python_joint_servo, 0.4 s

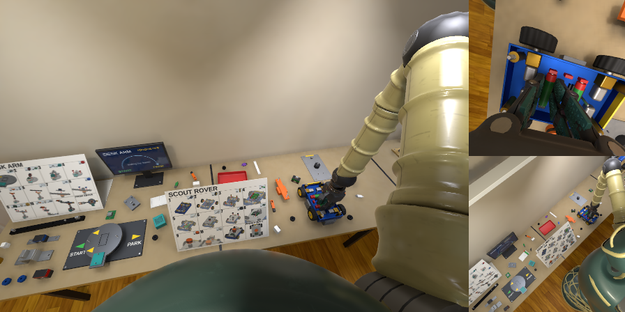R joints 118 32 -17 114 149 -2 85, 489 -531 832, 0 0 -100, 100 0 0, 21. Torso joints 827. Base. Camera 128 -15 1674, 66 -12 -74, -18 -98 0
arm.servo_j([2.051, 0.562, -0.289, 1.993, 2.602, -0.026, 1.488])
arm.gripper.move(0.021)
torso.move(0.827)
base.move(0.000, 0.000, 0.000)

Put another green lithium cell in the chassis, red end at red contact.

arm.servo_j([2.061, 0.547, -0.298, 2.005, 2.606, -0.030, 1.493])
